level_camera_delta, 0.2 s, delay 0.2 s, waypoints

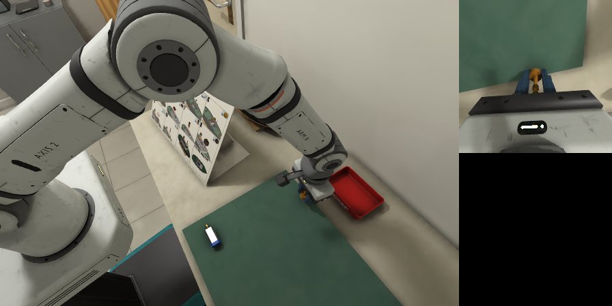R 157 630 274, -1 100 0, -36 -1 93, 25. Base. Camera 675, -8 82 57, 99 10 0

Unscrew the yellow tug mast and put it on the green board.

R506519480500519500492 B500500500
